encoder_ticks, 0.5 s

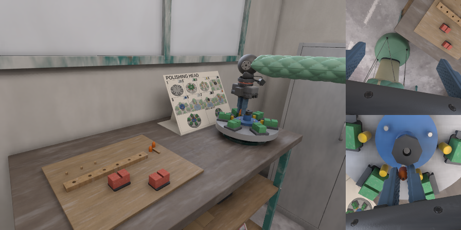R joints 88 115 -89 109 90 -89 117, 374 -843 128, -1 -1 -100, -84 54 0, 13. L joints 118 25 -80 98 -61 107 -100, 638 -24 531, 0 0 -100, 0 -100 0, 110. Torso joints 641. Camera 272 71 401, 42 -84 -33, -89 -46 4
3049,3356,1039,3289,3073,1033,3378,13,3390,2338,1139,3167,1356,3260,905,110,641

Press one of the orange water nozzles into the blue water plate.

3046,3356,1028,3290,3070,1048,3384,6,3390,2338,1139,3167,1356,3260,905,110,641
